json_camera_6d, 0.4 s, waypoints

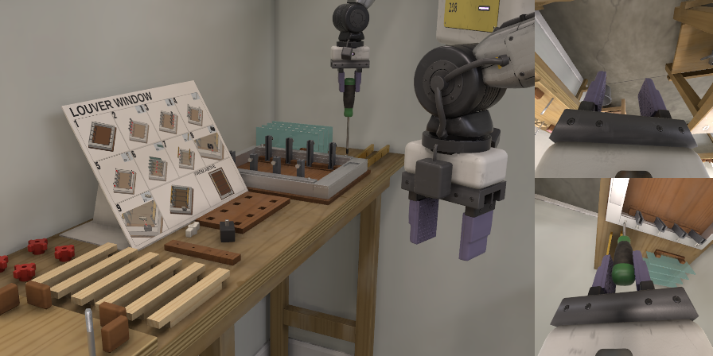R 213 -238 1587, 2 96 28, -100 1 2, 29. L 199 66 672, 0 96 27, 66 21 -73, 52. Base. Camera 453, 0 -96 -28
{"right": {"position": [0.213, -0.238, 1.587], "rotation": [-0.017, 0.280, -0.960, -1.000, 0.011, 0.021], "gripper": 0.029}, "left": {"position": [0.199, 0.066, 0.672], "rotation": [0.755, -0.181, 0.630, 0.656, 0.207, -0.726], "gripper": 0.052}, "base": [0.000, 0.000, 0.000]}

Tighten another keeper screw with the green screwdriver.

{"right": {"position": [0.211, -0.238, 1.589], "rotation": [0.740, 0.179, -0.648, -0.673, 0.217, -0.707], "gripper": 0.000}, "left": {"position": [0.198, 0.065, 0.671], "rotation": [0.755, -0.181, 0.630, 0.656, 0.207, -0.726], "gripper": 0.052}, "base": [0.000, 0.000, 0.000]}
